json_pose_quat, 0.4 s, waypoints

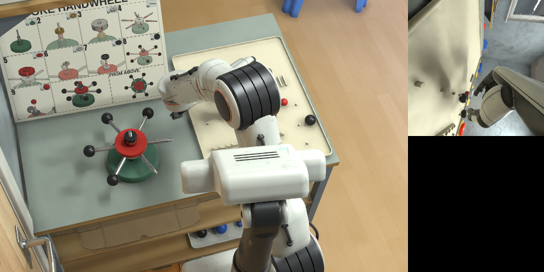R 546 -162 956, -44 -75 -50, 86 -51 0, 23, tips 21 35 176, 22 99 178, 9 61 105, -14 57 94, -30 56 85. Base. Camera -352 344 2333, 51 -19 -84, -30 -95 3
{"arm": {"position": [0.546, -0.162, 0.956], "rotation": [0.249, 0.751, 0.429, -0.436], "gripper": 0.023, "thumb": [0.021, 0.035, 0.176], "index": [0.022, 0.099, 0.178], "middle": [0.009, 0.061, 0.105], "ring": [-0.014, 0.057, 0.094], "little": [-0.030, 0.056, 0.085]}, "base": [0.000, 0.000, 0.000]}

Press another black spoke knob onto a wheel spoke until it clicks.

{"arm": {"position": [0.546, -0.162, 0.946], "rotation": [0.252, 0.749, 0.432, -0.434], "gripper": 0.024, "thumb": [0.022, 0.035, 0.176], "index": [0.022, 0.098, 0.178]}}
